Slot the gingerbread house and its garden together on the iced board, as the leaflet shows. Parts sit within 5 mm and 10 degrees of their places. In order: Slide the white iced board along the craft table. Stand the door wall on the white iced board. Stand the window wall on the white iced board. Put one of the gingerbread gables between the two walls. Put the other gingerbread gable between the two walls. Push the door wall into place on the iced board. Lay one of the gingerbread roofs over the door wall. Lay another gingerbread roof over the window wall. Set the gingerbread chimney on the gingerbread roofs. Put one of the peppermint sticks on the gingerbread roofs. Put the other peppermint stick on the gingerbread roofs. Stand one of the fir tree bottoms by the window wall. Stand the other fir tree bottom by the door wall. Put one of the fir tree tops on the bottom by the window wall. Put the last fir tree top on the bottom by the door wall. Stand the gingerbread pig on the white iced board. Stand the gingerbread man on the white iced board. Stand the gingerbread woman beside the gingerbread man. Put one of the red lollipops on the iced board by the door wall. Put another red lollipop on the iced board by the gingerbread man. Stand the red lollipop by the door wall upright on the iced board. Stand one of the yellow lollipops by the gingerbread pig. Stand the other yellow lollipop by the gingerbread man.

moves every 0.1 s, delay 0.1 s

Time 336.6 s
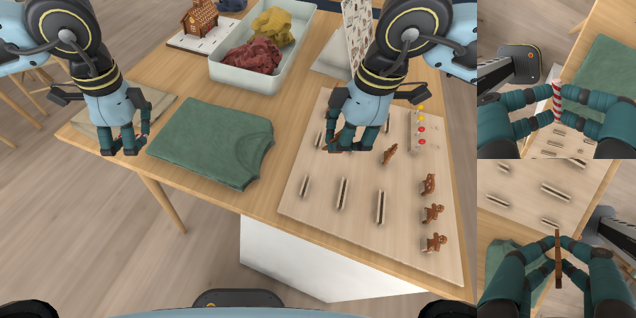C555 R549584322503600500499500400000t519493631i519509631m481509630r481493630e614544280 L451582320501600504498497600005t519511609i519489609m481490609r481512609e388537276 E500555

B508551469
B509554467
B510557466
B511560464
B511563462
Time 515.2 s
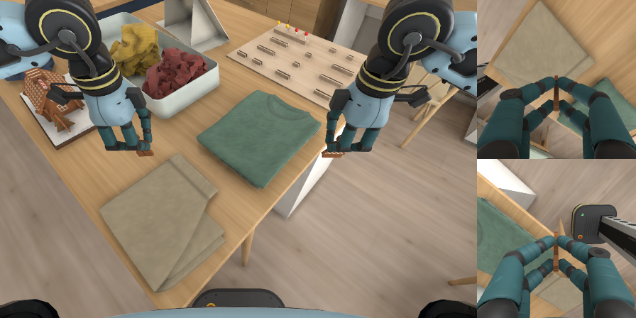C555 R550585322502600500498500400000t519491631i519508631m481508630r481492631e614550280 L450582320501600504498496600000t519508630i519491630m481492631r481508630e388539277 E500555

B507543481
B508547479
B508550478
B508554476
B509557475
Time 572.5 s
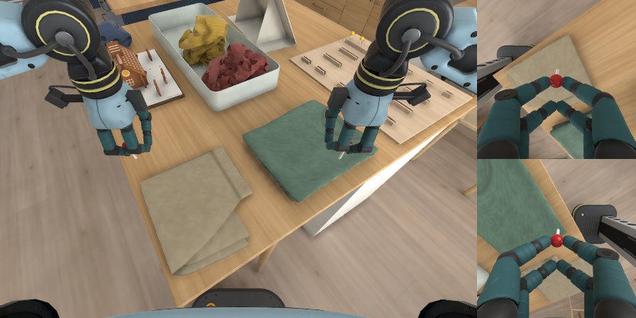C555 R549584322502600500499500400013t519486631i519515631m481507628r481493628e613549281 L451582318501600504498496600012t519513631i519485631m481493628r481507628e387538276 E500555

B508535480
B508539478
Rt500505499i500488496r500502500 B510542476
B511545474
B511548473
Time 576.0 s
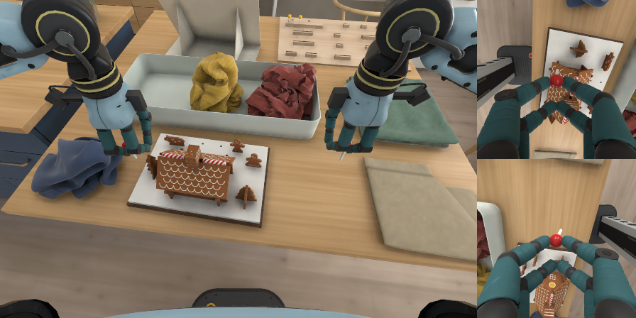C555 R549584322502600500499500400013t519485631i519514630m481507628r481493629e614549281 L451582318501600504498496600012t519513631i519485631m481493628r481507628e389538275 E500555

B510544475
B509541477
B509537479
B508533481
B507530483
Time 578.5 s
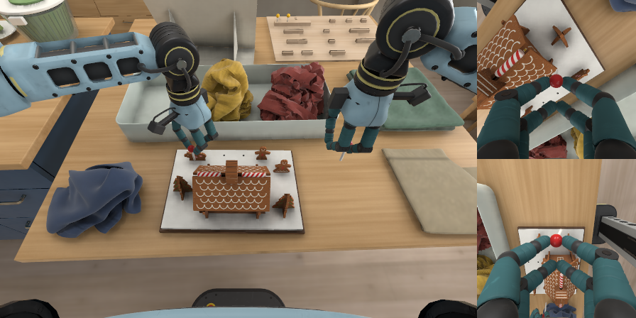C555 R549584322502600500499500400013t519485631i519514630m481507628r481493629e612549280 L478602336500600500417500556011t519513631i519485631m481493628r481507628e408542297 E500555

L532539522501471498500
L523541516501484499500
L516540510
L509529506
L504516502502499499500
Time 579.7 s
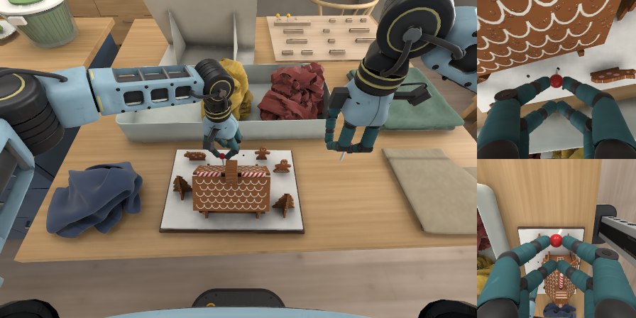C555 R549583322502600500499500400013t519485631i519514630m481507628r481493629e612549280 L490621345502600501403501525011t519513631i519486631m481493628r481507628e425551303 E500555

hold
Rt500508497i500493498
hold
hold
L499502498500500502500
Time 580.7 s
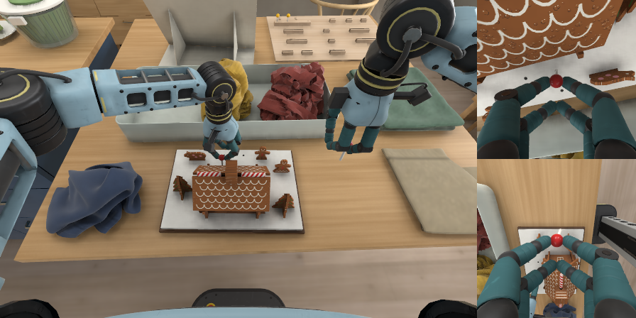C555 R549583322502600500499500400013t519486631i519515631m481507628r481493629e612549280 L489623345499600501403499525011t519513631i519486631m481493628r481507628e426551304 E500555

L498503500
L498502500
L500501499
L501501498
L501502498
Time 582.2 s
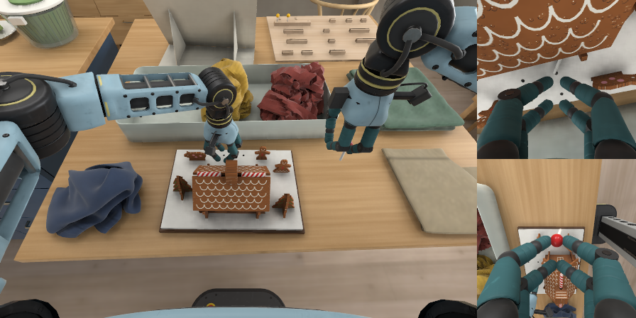C555 R549583322502600500499500400013t519486631i519515631m481507628r481493629e612549280 L489626345498600502403498523009t519513631i519487631m481487631r481512631e426553304 E500555

L497506492501488502500
L498510494501491501500
L499515497
L500516498
L500513499
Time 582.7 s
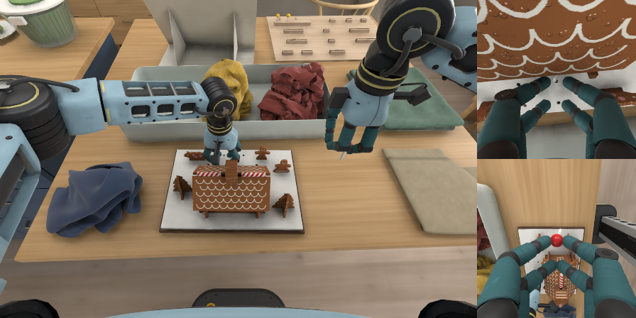C555 R549583322502600500499500400013t519486631i519515631m481507628r481493629e612549280 L489630343496600502401496510015t519516631i519485631m481484631r481515631e426554304 E500555

L500508499
hold
hold
Lt500495500i500504500m500505500r500495500
hold
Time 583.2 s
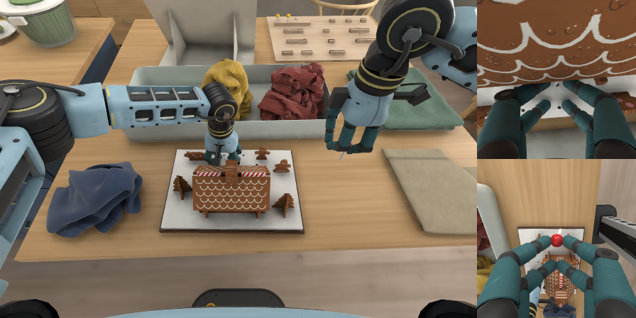C555 R549583322502600500499500400013t519486631i519515631m481507628r481493629e612549280 L489633343496600502401496510015t519516631i519485631m481484631r481515631e427556304 E500555

Li500505500r500495500
Lt500495500i500505500m500505500r500495500
Lt500495500i500505500m500505500r500495500
Lt500494500i500505500m500505500r500495500
Lt500494499i500505500m500505500r500495500
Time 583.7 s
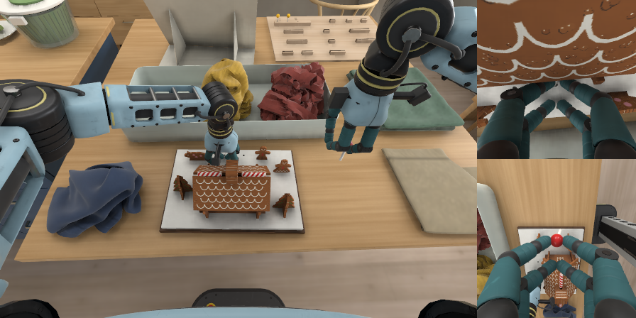C555 R549583322502600500499500400013t519486631i519515631m481507628r481493629e612549280 L489632343496600502401496510004t519511632i519491631m481492631r481508631e427555304 E500555

Lt500493499
Lt500496498i500503498m500504498r500496498
Lt500494497i500508496m500508496r500491495
hold
L501501500t500494498i500508497m500509496r500491496
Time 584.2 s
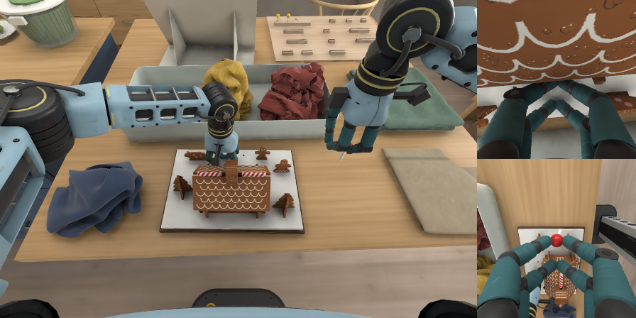C555 R549583322502600500499500400013t519486631i519515631m481507628r481493629e612549280 L489633343496600502401496510000t518508631i519495630m481494631r481506631e427555304 E500555

L501500501
L502500504
L503500506
L503500507
L503500507t500495498
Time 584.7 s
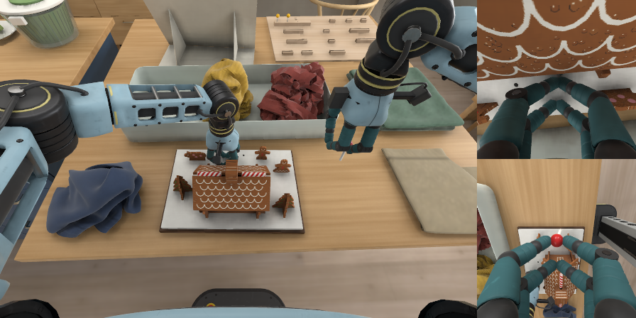C555 R549583322502600500499500400013t519486631i519515631m481507628r481493629e612549280 L490632345496600502401496510000t518507631i519497630m481494631r481506631e428556304 E500555

L503500507
L503500507t500496498i500504498m500507497r500492497
L503500507i500505497
L503500506i500504498m500506498r500493498
L502500504t500497499i500503499m500505498r500494498
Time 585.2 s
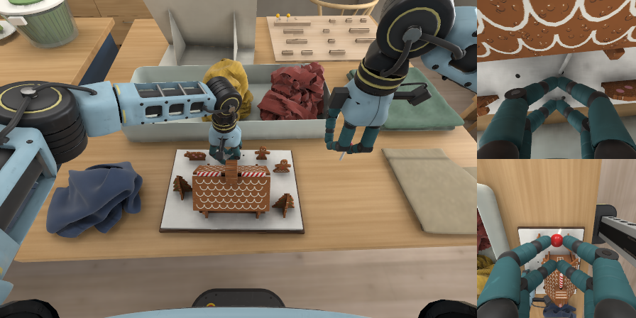C555 R549583322502600500499500400013t519486631i519515631m481507628r481493629e612549280 L491633348496600502401496510000t518507631i519495630m481494631r481506631e431556305 E500555

hold
Li500504498r500494497
Lt500496499i500505498m500507497r500493497
L500500499t500495498i500506497r500492496
Li500507497m500508496
L500499499t500497498i500505498m500506497r500494497
L500498499t500502499i500498499m500499498r500501498
L499497499t500507500i500491500m500492500r500508500
Lt500508500i500489500m500491500r500510500
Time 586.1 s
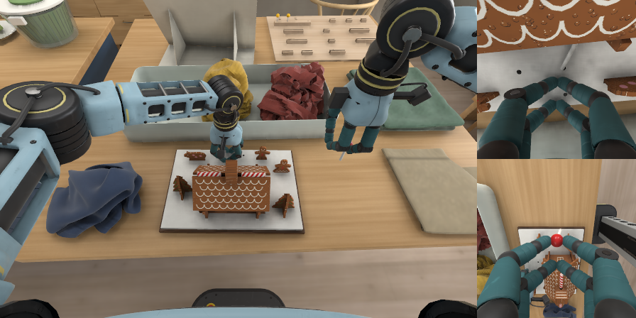C555 R549583322502600500499500400013t519486631i519515631m481507628r481493629e612549280 L492632349496600502401496510000t518509630i519494630m481493630r481507631e432557304 E500555

L498498496500501500500i500491501m500492501
L496499492500502500500
L494499489500504500500
L493499488500504500500
L493499487500505500500
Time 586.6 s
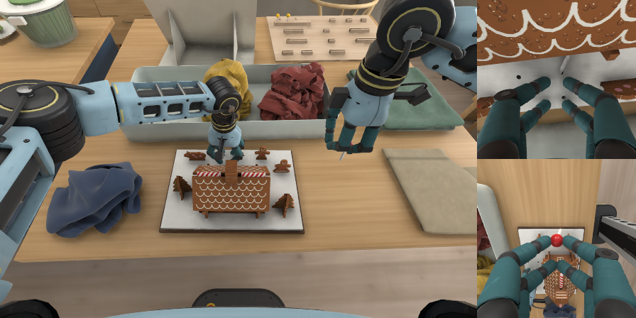C555 R549583322502600500499500400013t519486631i519515631m481507628r481493629e612549280 L490632346496600503401496513015t518516631i519485631m481484631r481516631e430556304 E500555

L493500487499505500500
L495501490
L497502494
L498503497500501500500
L499504498
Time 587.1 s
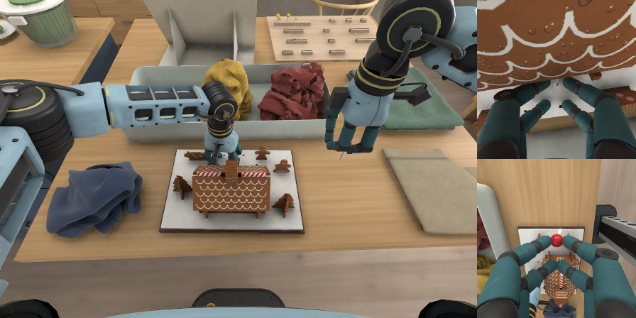C555 R549583322502600500499500400013t519486631i519515631m481507628r481493629e612549280 L489632343497600502402496518015t518516631i519484631m481484631r481516631e427555304 E500555

L499504498
Rt500506498i500490496
hold
Lt500496500i500504500m500504500r500496500
hold
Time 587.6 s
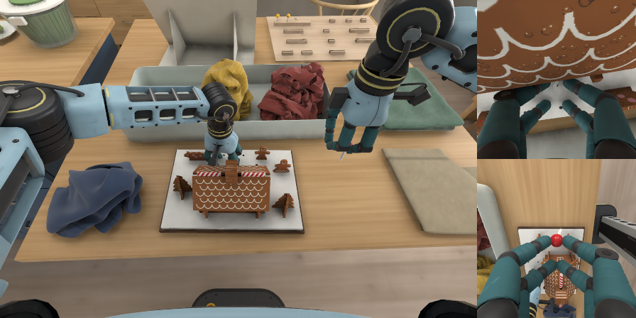C555 R549584322502600500499500400012t519486631i519515631m481507628r481493629e612549280 L489633343497600503402496518015t518516631i519485631m481485631r481516631e426556304 E500555

Lm500505500r500495500
Lt500496500i500504500m500505500r500495500
Lt500496500i500504500m500505500r500495500
Lm500505500r500495500
Lt500496500i500504500m500505500r500495500
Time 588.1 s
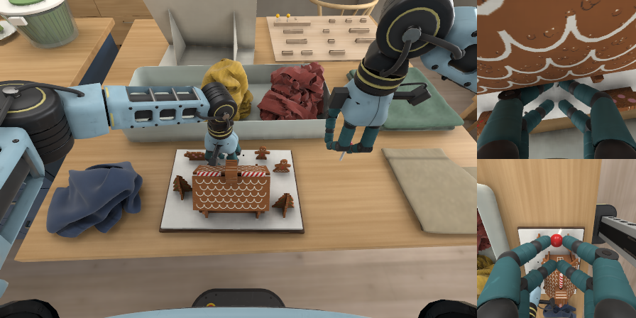C555 R549584322502600500499500400012t519486631i519515631m481507628r481493629e611549280 L489633343497600503402496518004t518510631i519489631m481490631r481510631e426556304 E500555

Lt500496500i500504500m500505500r500495500
Lt500496500i500504500
Lt500499500i500501500m500501500r500499500
Lt500497498i500505497m500506497r500494497
L500503499t500496498i500508497m500509496r500492496
L501501499t500494498i500508497r500491496
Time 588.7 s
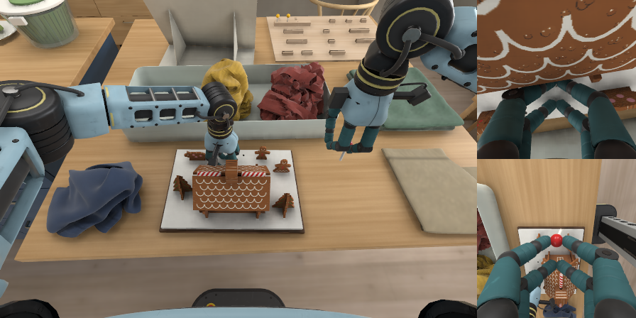C555 R549583322502600500499500400012t519486631i519515631m481507628r481493629e612549280 L489633343497600503402496518000t518508631i519492631m481493631r481507631e426556304 E500555

L502500500
L503500502t500495498
L504500503
L505500503
L504501504
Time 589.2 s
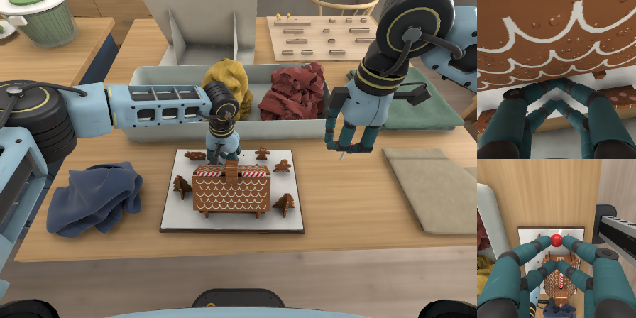C555 R549583322502600500499500400012t519486631i519515631m481507628r481493629e612549280 L490632343497600502402496518000t518506630i519494630m481494631r481506631e428556304 E500555

L504501505
L503501506
L504501507
L504501507
L504501507
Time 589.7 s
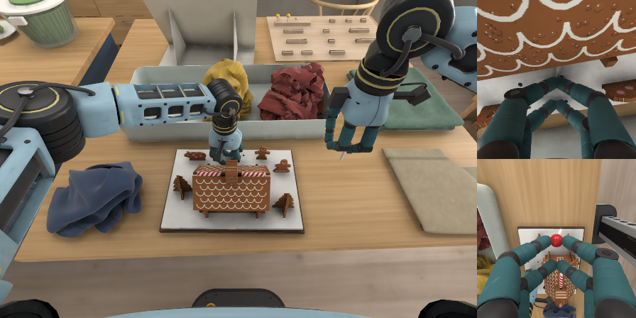C555 R549583322502600500499500400012t519486631i519515631m481507628r481493629e612549280 L491632346496600502402496518000t518505630i519496630m481494631r481506631e431557305 E500555

L503501505
hold
hold
L500501500
hold
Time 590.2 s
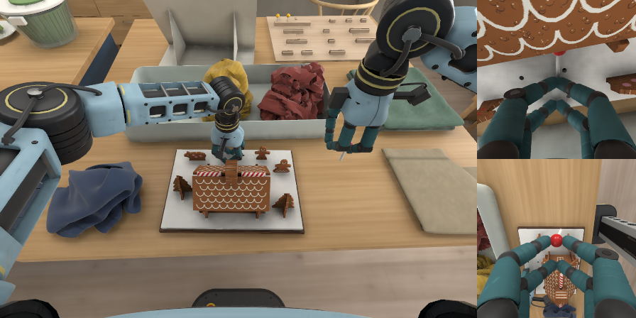C555 R549583322502600500499500400012t519486631i519515631m481507628r481493629e612549280 L493633348496600502402496518000t518505630i519495630m481494631r481506631e433557305 E500555

Li500506497
Lt500497499i500506497
L500500499t500501500i500502498m500503498r500497498
L500499499t500506501i500495500m500495500r500505500
Lt500510501i500491501m500490500r500510500
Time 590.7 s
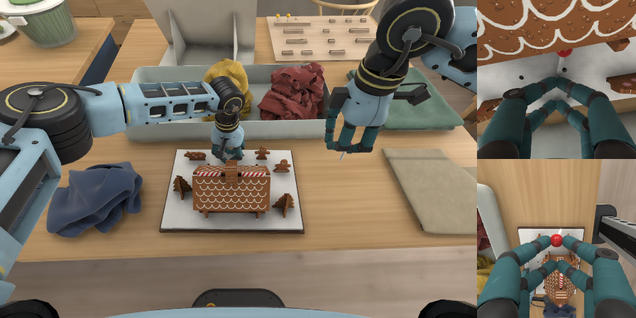C555 R549583322502600500499500400012t519486631i519515631m481507628r481493629e612549280 L493633348496600502402496518000t518506630i519494630m481494631r481506631e433557305 E500555

L499499498i500491501
L498498494500499500500t500507501
L497499490t500505500i500496500
L496499487t500501500
L496500487500499500500
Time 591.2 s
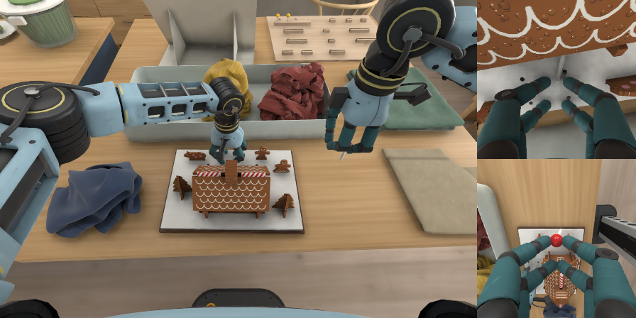C555 R549583322502600500499500400012t519486631i519515631m481507628r481493629e612549280 L492632346496600502402496517016t518517631i519484631m481484631r481515631e431557304 E500555

L496501490
L498502495
L498502498
Lt500499500i500501500m500501500r500499500
Lt500495500i500504500m500504500r500496500
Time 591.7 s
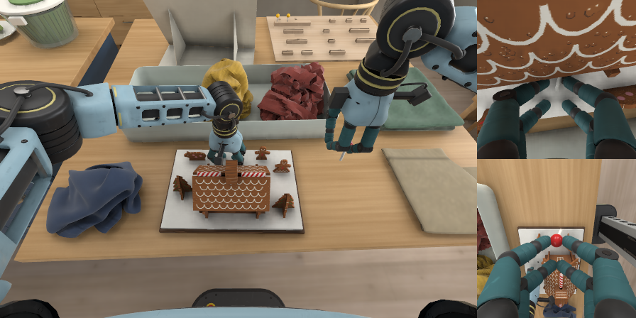C555 R549583322502600500499500400012t519486631i519515631m481507628r481493629e612549280 L491633343496600502401496517017t518516631i519484631m481484631r481516631e429556304 E500555

hold
Li500504500m500504500
L500501499t500498499i500504499m500504499r500496499
L501500501500499500500t500495498i500508497m500508497r500492497
L502500505500498500500t500495498r500492497
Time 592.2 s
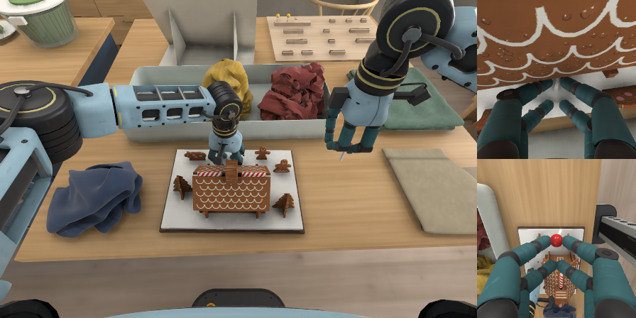C555 R549583322502600500499500400012t519486631i519515631m481507628r481493629e612549280 L491633343496600502401496517008t518512631i519488630m481489630r481511631e429556304 E500555

L502499509500497500500
L502499510500496500500t500498499i500503499m500503499
L501499510501496500500t500498500m500503499
L501499510501496500500
L501498510501496499500
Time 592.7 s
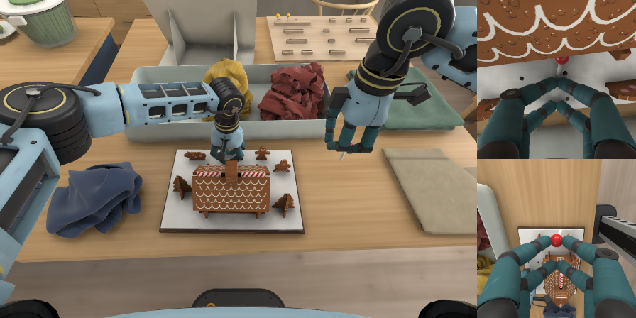C555 R549583322502600500499500400012t519486631i519515631m481507628r481493629e612549280 L492633347496600502401496512000t518508629i519494628m481493629r481507629e432557304 E500555

L501498511500496499500i500501500
L501499511500496500500t500501500i500499501m500501500r500500501
L501500511500496500500t500505502i500494503m500495502r500505502
L502500511501496500500
L502499511501496500500i500496502
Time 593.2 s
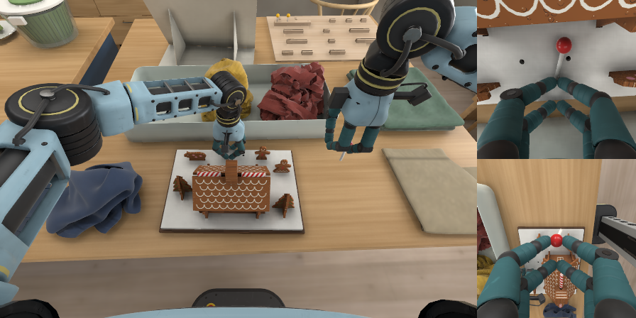C555 R549583322502600500499500400012t519486631i519515631m481507628r481493629e612549280 L493632352496600501400496506002t518510630i519491630m481491630r481509630e436558305 E500555

L501499508501497500500m500498501
hold
L500499501
hold
hold
L499499499
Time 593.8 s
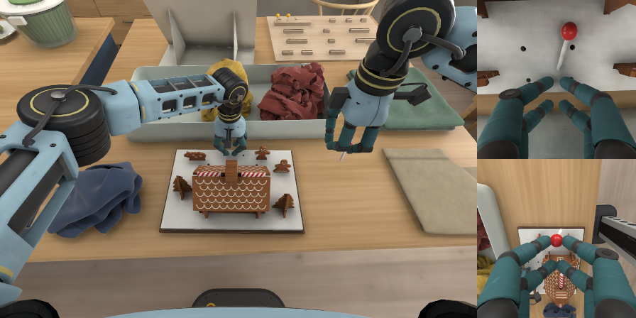C555 R549583322502600500499500400012t519486631i519515631m481507628r481493629e612549280 L494632355496600502400496503007t518512631i519489631m481488631r481511631e439558305 E500555

L499497499
L499491498
L499483496500501500500
L498477490500505500500
L498475484500510499500
L497474479500514499500
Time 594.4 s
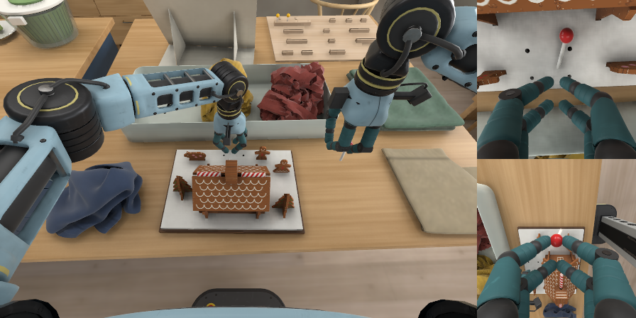C555 R549584321502600500499500400012t519486631i519515631m481507628r481493629e611549280 L494627354496600502400496506007t518512631i519489631m481488631r481511631e437556305 E500555

L497477478499515499500
L497484484499511500500
L498492491
hold
hold
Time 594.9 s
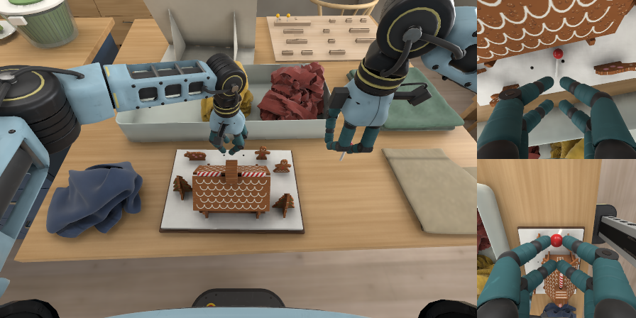C555 R549583322502600500499500400012t519486631i519515631m481507628r481493629e612549280 L493620347497600502402497521007t518512631i519489631m481488631r481511631e431551305 E500555

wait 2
Lt500503501i500496501m500497501r500504502
Lt500516504i500482504m500483504r500517504
Lt500530504i500469505m500469505r500530504
Lt500540501i500459502m500459502r500544501
Lt500534498i500460497m500460497r500541497
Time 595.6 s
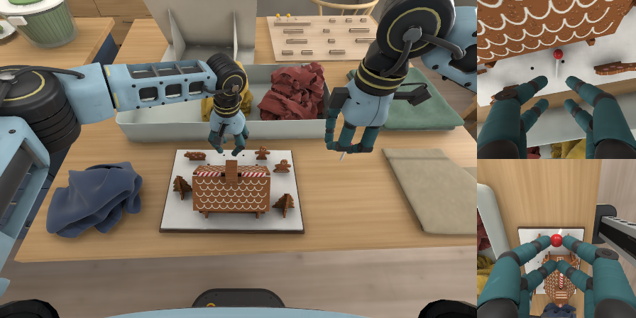C555 R549583322502600500499500400012t519486631i519515631m481507628r481493629e612549280 L493620347497600502402497521034t518526635i519475635m481476635r481524634e431551305 E500555

Lt500522497i500473496m500473496
Lt500515496i500483495m500483495r500516496
Li500492497m500492497r500507498
Lt500504498i500497498m500497498r500502499
Lt500489499i500511499m500511499r500489499
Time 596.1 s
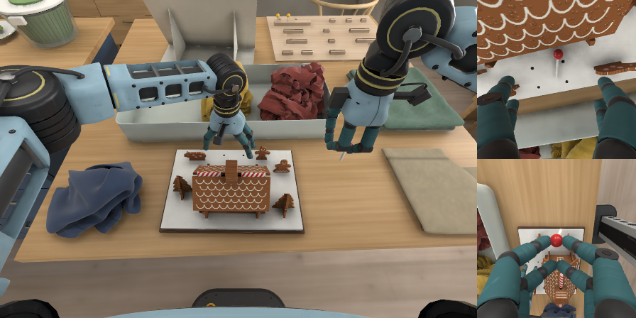C555 R549583322502600500499500400012t519486631i519515631m481507628r481493629e612549280 L493620347497600502402497521112t518564632i519436632m481436632r481565632e431551305 E500555

Li500512500m500512500
Lt500488500i500512500m500512500r500489500
Lt500488500i500511500m500511500r500489500
Lt500488494i500511498m500511498r500488498
Lt500488490i500511493m500511493r500489495
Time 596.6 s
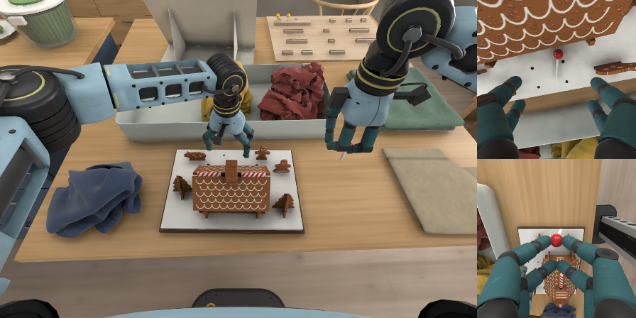C555 R549583322502600500499500400012t519486631i519515631m481507628r481493629e612549280 L493620347497600502402497521086t518550631i519448631m481448631r481553631e431551305 E500555

Lt500483482i500513487m500513487r500488488
Lt500486485i500516483m500516483r500484483
Lt500489488i500514485m500514485r500486484
Lt500491494i500510489m500510489r500489488
Lt500491497i500509493m500509493r500491492
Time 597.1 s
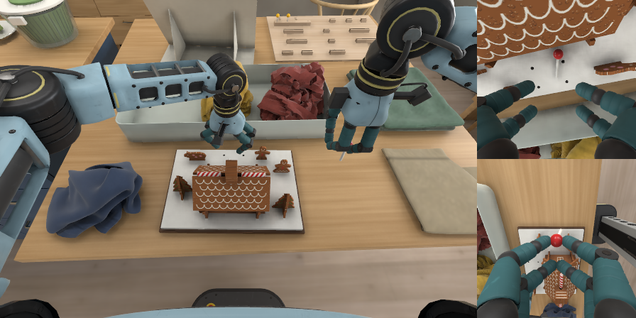C555 R549583322502600500499500400012t519486631i519515631m481507628r481493629e612549280 L493620347497600502402497521042t518528612i519469616m481469616r481531617e431551305 E500555

Rt500507497i500491497 Lt500490499i500508496m500508496r500492496
Lt500495499i500510498m500510498r500490498
Li500502499m500502499r500498499
Lt500495498i500504497m500504497r500495497
Lt500498500i500504500m500504500r500496500
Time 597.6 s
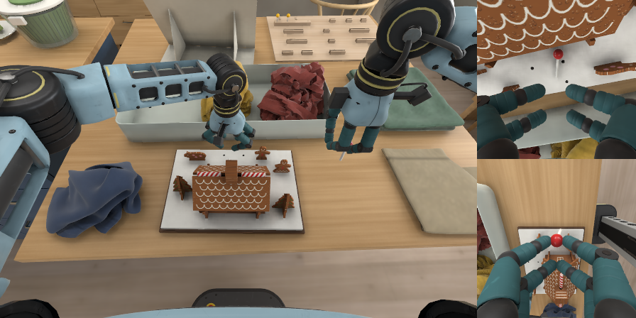C555 R549583322502600500499500400012t519486631i519515631m481507628r481493629e612549280 L493620347497600502402497521020t519517609i519481609m481481609r481520609e431551305 E500555

Lt500497498i500507497m500507497r500493497
Lt500495496i500512494m500512494r500489494
Lt500499500i500501500m500501500r500499500
Lt500502503i500498503m500498503r500502503
L499504499t500504503
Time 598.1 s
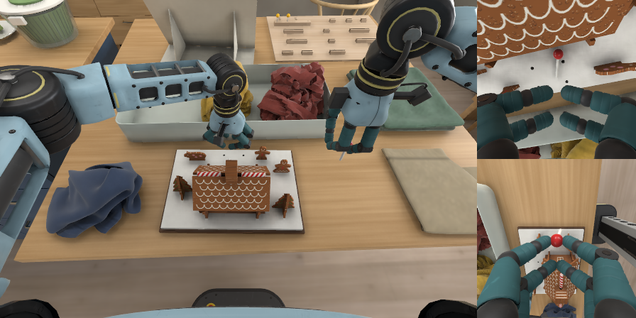C555 R549583322502600500499500400012t519486631i519515631m481507628r481493629e612549280 L493620347497600502402497521006t519512606i519489605m481489605r481511605e431551305 E500555

L499513499
L499521499
L498525499
L498526499
L499526499
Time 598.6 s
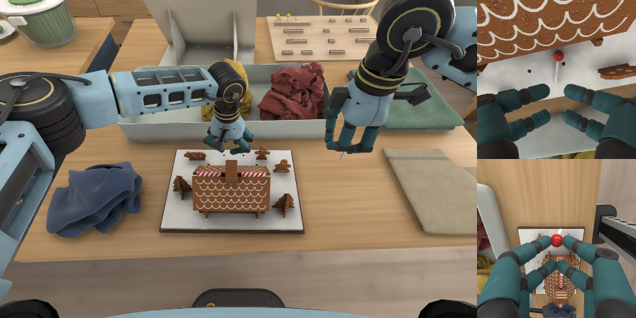C555 R549583322502600500499500400012t519486631i519515631m481507628r481493629e612549280 L493626347497600502402496521014t519516609i519485609m481485609r481515609e431554305 E500555

L499521499
hold
hold
hold
hold
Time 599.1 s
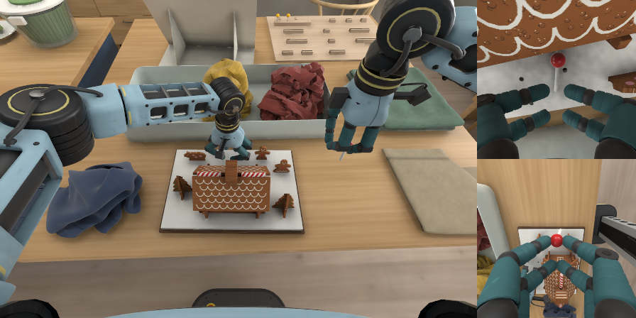C555 R549583322502600500499500400012t519486631i519515631m481507628r481493629e612549280 L493633347497600502402497521014t519516609i519485609m481485609r481515609e433558304 E500555

L499506498
L500512497
L500514497
L500511498
L499507499
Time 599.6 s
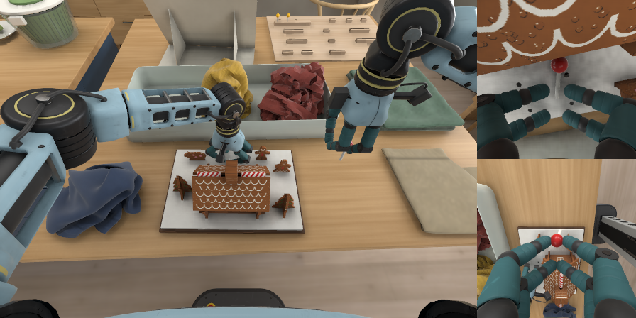C555 R549583322502600500499500400012t519486631i519515631m481507628r481493629e612549280 L493637347497600502402497521014t519516609i519485609m481485609r481515609e433559304 E500555

hold
hold
hold
Lt500495500i500505500m500505500r500495500
hold
Lt500495500i500505500m500505500r500495500
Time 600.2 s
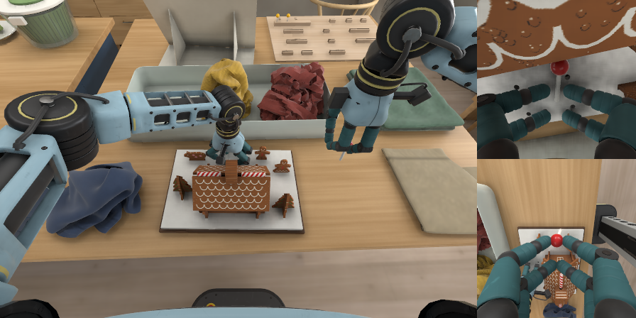C555 R549584322502600500499500400012t519486631i519515631m481507628r481493629e612549280 L493638347497600502402497521010t519513609i519487609m481487609r481513609e434560304 E500555

Lt500495500i500505500m500505500r500495500
Lt500495500i500505500m500505500r500495500
L500496499t500495500i500505500m500505500r500495500
L500492499t500500499i500501500m500501500r500499500
L500489499t500499498i500502497m500501498r500499498
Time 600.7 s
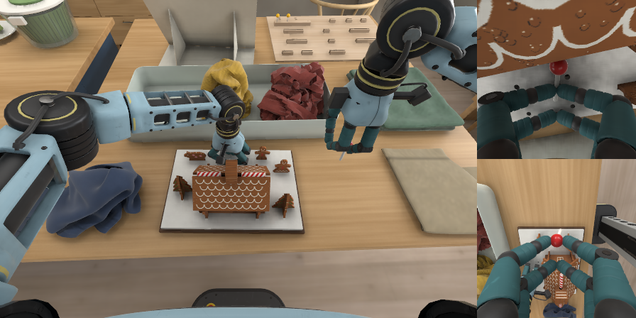C555 R549583322502600500499500400012t519486631i519515631m481507628r481493629e612549280 L493638347497600502402497521000t519507610i519492610m481493609r481507609e434560304 E500555

L499489499t500499498i500503497m500502497r500498497
L499492499t500497499i500504497m500504497r500496497
Lm500504498
L499498499i500503499
hold
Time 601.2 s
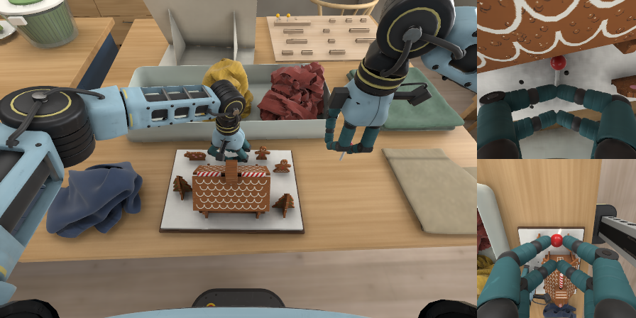C555 R549583322502600500499500400012t519486631i519515631m481507628r481493629e612549280 L493635347497600502402497521000t519506608i519494608m481494608r481506608e433559304 E500555

hold
Lt500499499i500502498m500502499r500498499
Lt500503500i500498500m500498500r500502500
Lt500507501i500494501m500493501r500506501
Lt500508501i500492501m500492501r500508501
Lr500506501
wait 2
